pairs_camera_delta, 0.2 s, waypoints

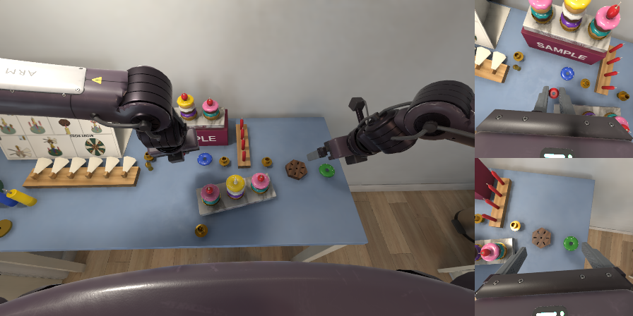R 267 -16 590, -11 16 98, 97 -21 15, 110. L -159 -20 575, -10 16 98, 98 -18 13, 20. Base. Head -2 56. Camera 635, 0 -56 -83

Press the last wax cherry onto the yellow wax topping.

R: position x=+0 y=+0 z=+0 | L: position x=+34 y=+13 z=-9 rotation rx=-0.1 ry=-0.2 rz=-0.6 grip=-8 | base forward=+0 left=+0 turn_left=+0.0
